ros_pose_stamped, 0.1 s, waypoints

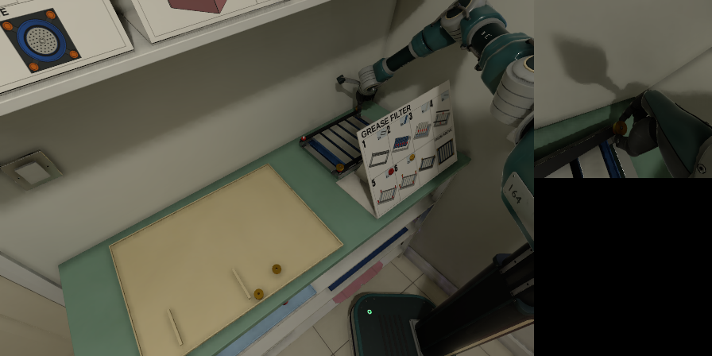R 183 -754 905, 0 -1 -100, -26 -97 1, 11, tips 11 28 124, 16 64 125, 7 45 62, -10 43 56, -22 42 51. Base. Camera 479 274 1649, 8 -65 -76, -100 -4 -7
pose: {position: {x: 0.1834, y: -0.7541, z: 0.9048}, orientation: {x: 0.991, y: -0.131, z: 0.002, w: 0.004}}
gripper: {position: 0.0113}
thumb: {thumb_x: 0.0107, thumb_y: 0.0284, thumb_z: 0.1238}
index: {index_x: 0.0157, index_y: 0.0642, index_z: 0.1250}
middle: {middle_x: 0.0068, middle_y: 0.0452, middle_z: 0.0622}
ring: {ring_x: -0.0100, ring_y: 0.0432, ring_z: 0.0557}
little: {little_x: -0.0217, little_y: 0.0416, little_z: 0.0511}
base: {forward: 0.0000, left: 0.0000, turn_left: 0.000}

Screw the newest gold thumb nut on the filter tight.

pose: {position: {x: 0.1824, y: -0.7541, z: 0.9052}, orientation: {x: 0.984, y: -0.178, z: -0.003, w: 0.004}}
gripper: {position: 0.0000}
thumb: {thumb_x: 0.0187, thumb_y: 0.0414, thumb_z: 0.1208}
index: {index_x: 0.0173, index_y: 0.0530, index_z: 0.1214}
middle: {middle_x: 0.0068, middle_y: 0.0453, middle_z: 0.0622}
ring: {ring_x: -0.0102, ring_y: 0.0435, ring_z: 0.0555}
little: {little_x: -0.0213, little_y: 0.0416, little_z: 0.0511}
base: {forward: 0.0000, left: 0.0001, turn_left: -0.001}
